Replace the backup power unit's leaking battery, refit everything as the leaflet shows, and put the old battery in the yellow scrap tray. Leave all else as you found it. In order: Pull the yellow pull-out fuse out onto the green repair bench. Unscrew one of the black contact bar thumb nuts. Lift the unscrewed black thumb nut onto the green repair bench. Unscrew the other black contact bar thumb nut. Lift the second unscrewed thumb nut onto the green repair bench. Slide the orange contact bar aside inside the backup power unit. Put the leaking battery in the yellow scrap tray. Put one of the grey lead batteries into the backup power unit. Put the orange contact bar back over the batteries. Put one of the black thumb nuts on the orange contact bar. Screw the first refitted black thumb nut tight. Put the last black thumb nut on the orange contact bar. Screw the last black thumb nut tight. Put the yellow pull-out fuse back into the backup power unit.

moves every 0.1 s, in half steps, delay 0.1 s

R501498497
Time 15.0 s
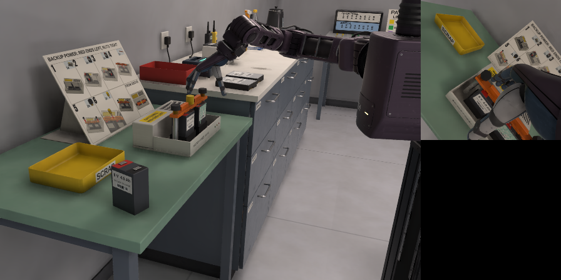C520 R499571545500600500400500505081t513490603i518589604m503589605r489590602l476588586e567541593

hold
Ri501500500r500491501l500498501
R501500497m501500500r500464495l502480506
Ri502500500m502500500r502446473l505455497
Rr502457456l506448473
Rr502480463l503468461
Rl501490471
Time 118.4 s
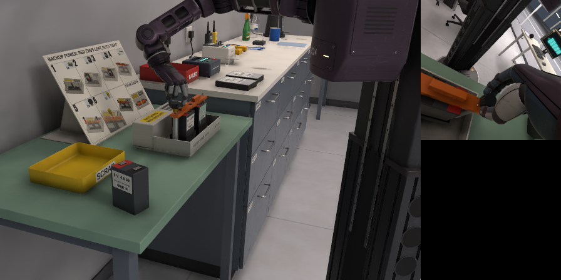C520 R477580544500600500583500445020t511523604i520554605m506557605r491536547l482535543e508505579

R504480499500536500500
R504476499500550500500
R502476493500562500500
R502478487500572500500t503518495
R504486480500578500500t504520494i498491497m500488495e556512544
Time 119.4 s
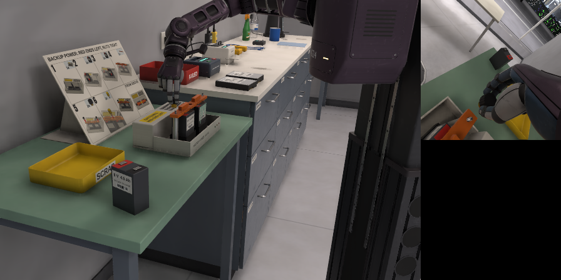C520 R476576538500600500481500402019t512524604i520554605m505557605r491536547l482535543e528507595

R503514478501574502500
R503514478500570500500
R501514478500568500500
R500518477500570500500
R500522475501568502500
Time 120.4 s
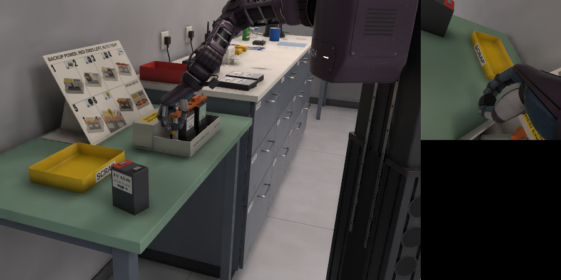C520 R477593523500600500405500469019t513524604i520553605m505556605r491536547l482535543e522519590

R500574483
R503560490
R503546497
R502532499
R502524499t502519494i499492498m499489496
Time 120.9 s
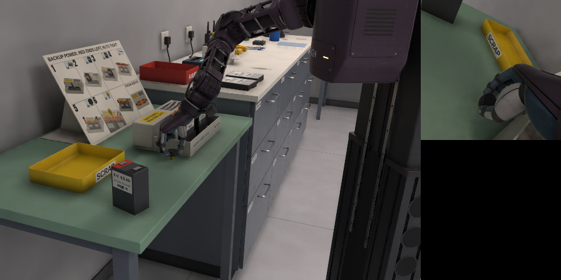C520 R477609520500600500405500470019t513524604i520553605m505556605r491536547l482535543e517529583

R502514499t502518494m499490496
hold
Ri499492497
hold
hold
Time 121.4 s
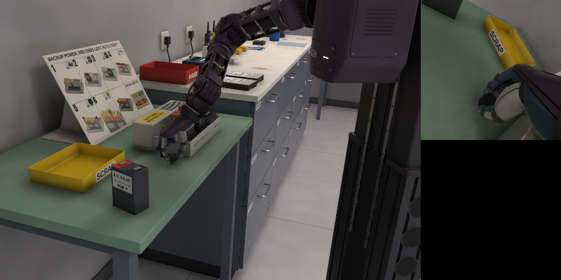C520 R477612520500600500405500470019t514523604i520554605m504556605r491536547l482535543e517532582

R499500498
R499502498
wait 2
R501500497
hold
Rt500514496i499494498m500492497
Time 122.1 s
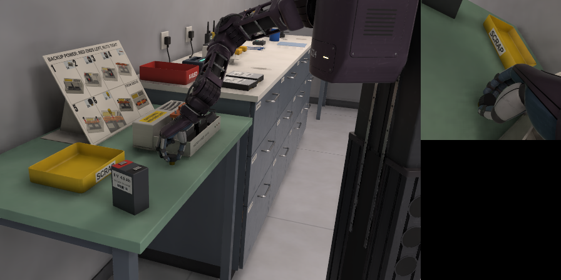C520 R476612520500600500405500470019t514523604i520554605m504556605r491536547l482535543e517532582

Rt500505499i500498499m500497499
Rt500499500i500501500m500501500
Rt500497500i500503500m500503500
R502496499t500495500i500505500m500505500
R502482499t500490500i500511500m500510500r500500501l500499503
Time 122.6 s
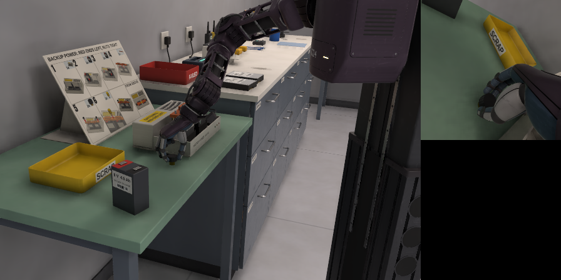C520 R476612520500600500405500470024t514521605i520556605m504559605r491536547l482535543e517532582

R504464499t499492500i500509500m501507500r500498505
R503444501500506500500t499495500m501503500r500499504l501498505
R504428505500512500500t499499500l500500503e506462517
R505414513500518500500r500499503l500500502
R507408525502522499500l500500501
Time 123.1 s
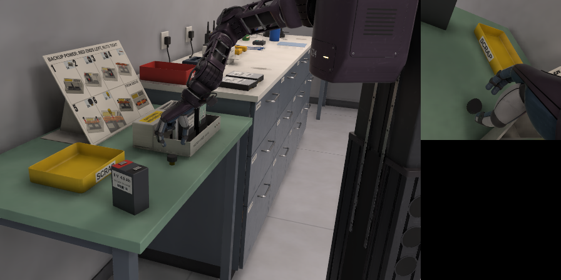C520 R477599521500600500403500475041t513512605i520566605m505566605r491535552l482534548e518526585

R510414541502526499500r500499503l500500501
R513420557500528500500
R514436576500530500500l500500501
R515456590502532499500
R514472601502532499500
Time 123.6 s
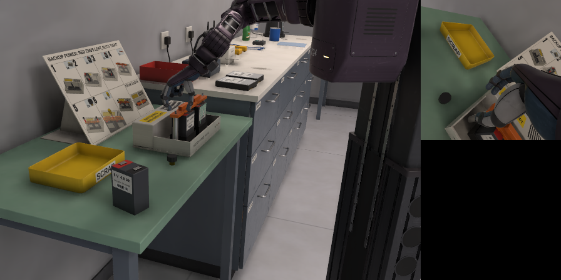C520 R480579537500600500400500501041t512513605i520566605m505565605r491533555l482534549e529516594

R514486601500530500500
R515496597500528500500
R518504587500524500500
R515508573502520499500
R513510561502516499500
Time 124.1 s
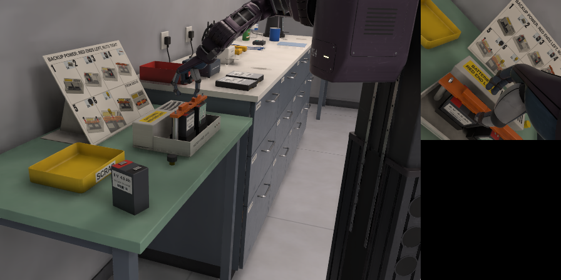C520 R484577562500600500403500525041t512513605i520566605m505565605r491533555l482534549e549509603

R509516544500510500500
R507522527500506500500
R505534509
R502542499
R499538496
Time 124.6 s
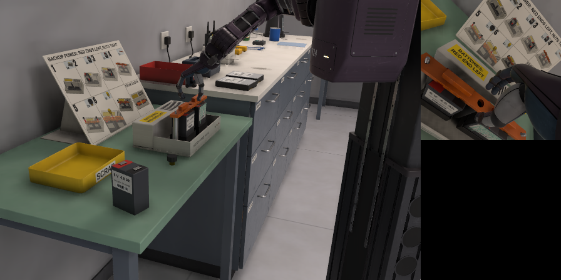C520 R486583571500600500405500532041t512513605i520566605m505565605r491533555l482534549e554507604

R497528499
R499514498
hold
R501500497
hold
Rt500506500i500495500m500495500l501499501
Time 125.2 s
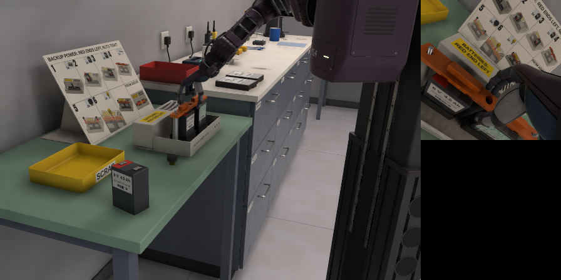C520 R486588571500600500405500532041t512513605i520566605m505565605r491533555l482534549e551509603

hold
Rm500495500
R500500500t500505500i500496500m500495500
Rt500505500i500496500m500495500
Rt500505500m500495500
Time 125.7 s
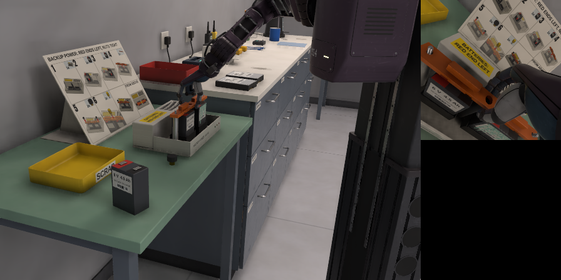C520 R486588571500600500405500532027t513520605i520560605m505559605r491533555l482533550e551509603

Rt500505500i500496501m500497500
Rt500500499m500500499
Rt500505499i499499500m500497499
Rt501514496i499495498m499493497r500501498l500500498
R501502497t502522493i498492497m499489496r500500497
Rt502523492i499490497m499489496l501500498
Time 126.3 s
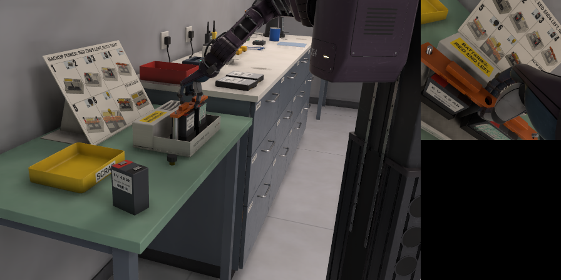C520 R486588571500600500405500532023t512522605i520557606m505557605r491534555l482533550e551509603

Rm500488496r500500498l501500498
R499500498i499490497r500500498
Rr500500498l500500498
R499494498r500500498l500500498
R501486497
R501480497r500501498l500501498
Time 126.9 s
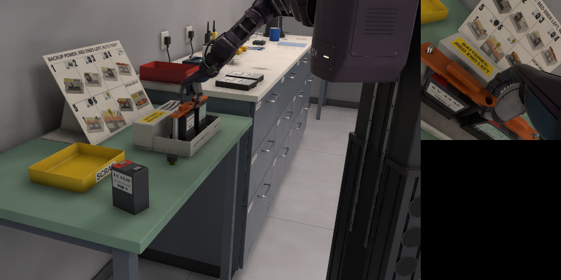C520 R486588571500600500405500532021t512523604i520556605m506556605r492533551l482533546e551509603

R501478497
R501476497e514500504
R499478498e513500502
R490480501r500501499l500501499e506500500
R477484506
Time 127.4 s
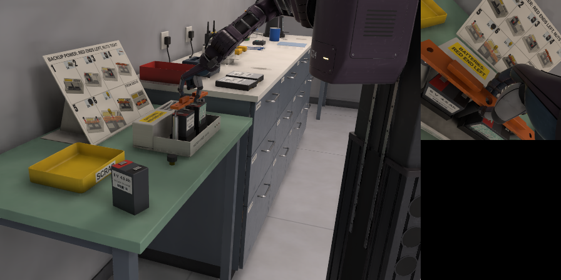C520 R486583571500600500405500532021t512523604i520557605m506557605r492534549l482534544e554508604

R460496512
R445508517
R434518519r500501499
R430522518
R436526516
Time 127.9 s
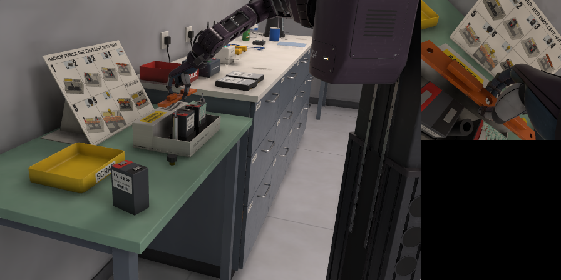C520 R475583575500600500405501532021t512523604i520557605m506556605r492535548l482535543e548510602

R448528516e456510484
R468532511e466506488
R485532505
R497526503
R503518501
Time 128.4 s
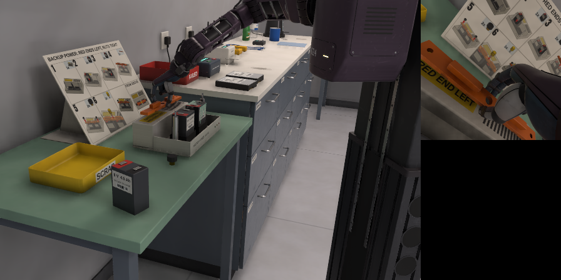C520 R463591578501600500405501532021t512523604i520557605m506556605r492536547l482535543e537514599

R504508499
hold
R501500497
hold
Rt502516495i499492498m499491497
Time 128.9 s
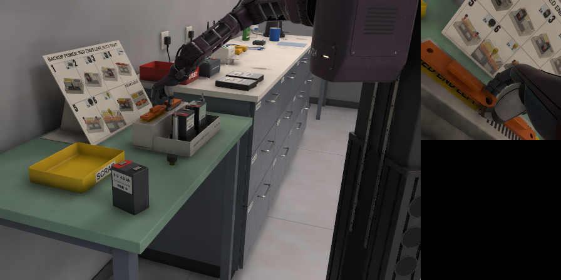C520 R463594579500600500405500532021t512523604i520557605m506556605r492536547l482535543e537514598

Rt500506499i500497499m500497499
R502502499t500499500i500501500m500501500
Rt500497500i500503500m500503500
R503498497t500495500i500505500m500505500
R501484497t500482500i500517500m500517500r500500503l500500501
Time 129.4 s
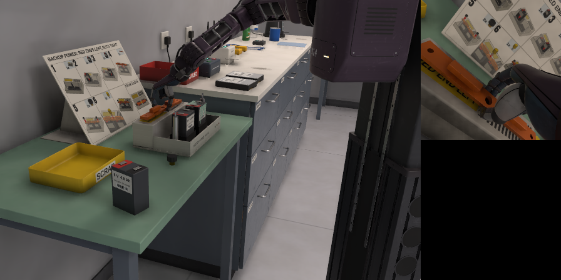C520 R463594579500600500405500532025t513521604i520559605m505558605r492536547l482535543e537514598

R501466497t500477499i500519500m500525499r500499503l500498505
R506450498t500484500i500514500m500516500r500498506l500499504
R516446499m500506500r500499503l500499502
R535456505t500499500m500499500r500500503l501500501
R558472509m500498500r500500502l501500501
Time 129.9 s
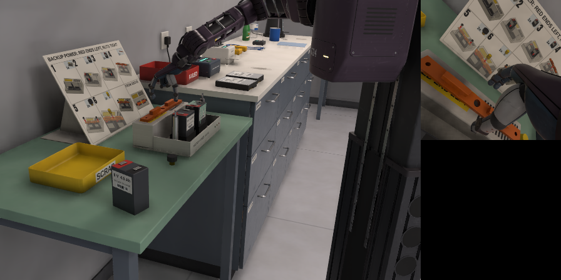C520 R466584579500600500405500532067t512500605i520578605m506580605r492534552l481533547e541512600

R575486514
R584496515r500500502l500500501e574486517
R579506513l500500501e567490510
R567512509r500500501l500500501e555490506
R546520505l500500501
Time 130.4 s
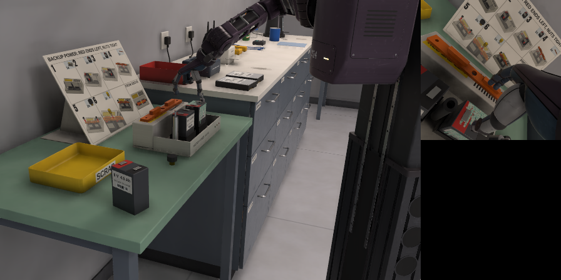C520 R485582583500600500405500532065t513500604i520578605m506578605r492534555l482533549e559507604

R529530503l500500501
R513542502
R504548501
R500542500
R499530498
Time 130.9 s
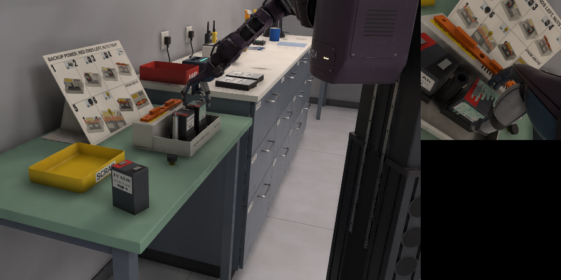C520 R491592584500600500405500532065t513500604i520578605m506578605r492534555l482533550e560507604

R499516498
hold
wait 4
R497498499
hold
hold
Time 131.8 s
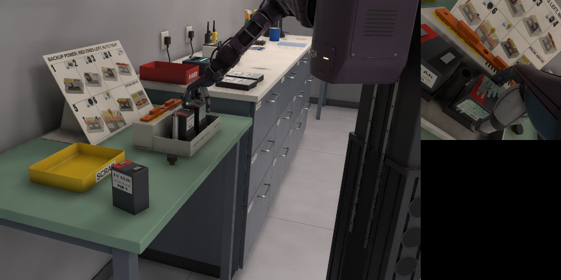C520 R490595584500600500405500532065t513500604i520578605m506578605r492534555l482533550e558509604

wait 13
Rt500506500i500496500m500495500
R501500496
Ri500496500m500495500
R501498497t500505500i500496500m500495500
R501498497t500505500i500496500m500495500
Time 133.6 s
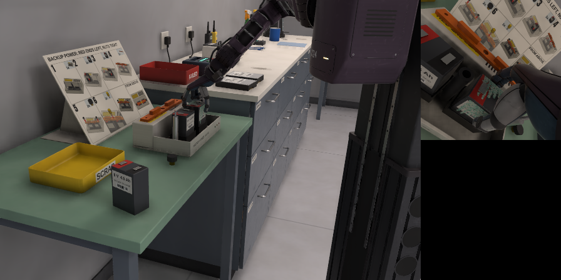C520 R490595584500600500405500532055t513506604i520574605m505573605r492534555l482533550e557509604

Rt500505500i500496500m500495500
Rt500505500i500495500m500495500
Rt500504500i500495500m500495500
Rt500499500i500495500m500500499
Rt500507500i500497500m500496499
Rt502525495i499489499m499488497r500500498l500500499
Rt504540486i498481496m499480494l500500498
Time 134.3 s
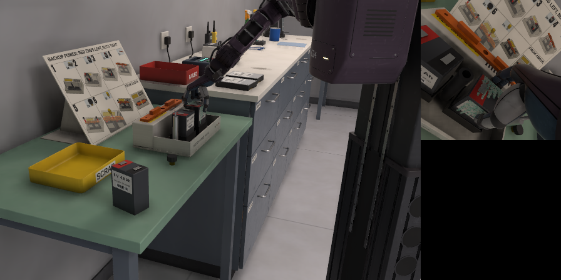C520 R490595584500600500405500532045t513510605i520567606m505568605r492534555l482533550e558509604

R501498497t504543483i498478495m499478493r500500497l501500498
Rt505543482i498476494m499476492l501500498
Rr500500498l501500498
R499496498m500476492r500500498l500500498
R500484500r500500498l500500498
R502470499
